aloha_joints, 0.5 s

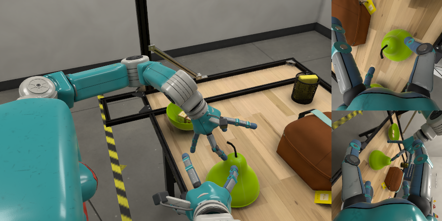R joints 46 36 1 133 87 -93 64, 386 -126 274, 25 81 -53, 91 -2 41, 126, tips 0 -73 123, 72 0 123, 0 72 123, -72 0 123. L joints 80 37 -52 108 -121 89 -37, 524 48 194, 51 -24 -82, -44 -90 -1, 95, tips 0 55 123, 96 0 108, 0 -54 124, -96 0 108. Torso joints 330. Camera 225 -462 780, 20 75 -63, 95 -30 -5
[1.397, 0.646, -0.899, 1.877, -2.115, 1.555, -0.637, 0.75, 0.000, 0.055, 0.123, 0.096, 0.000, 0.108, 0.000, -0.054, 0.124, -0.096, 0.000, 0.108, 0.805, 0.623, 0.021, 2.322, 1.516, -1.618, 1.115, 1.00, 0.000, -0.073, 0.123, 0.072, 0.000, 0.123, 0.000, 0.072, 0.123, -0.072, 0.000, 0.123, 0.330]

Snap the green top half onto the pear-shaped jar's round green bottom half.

[1.395, 0.640, -0.904, 1.862, -2.114, 1.549, -0.643, 0.76, 0.000, 0.055, 0.123, 0.097, 0.000, 0.108, 0.000, -0.054, 0.123, -0.097, 0.000, 0.108, 0.804, 0.623, 0.021, 2.322, 1.516, -1.618, 1.115, 1.00, 0.000, -0.073, 0.123, 0.072, 0.000, 0.123, 0.000, 0.072, 0.123, -0.072, 0.000, 0.123, 0.330]
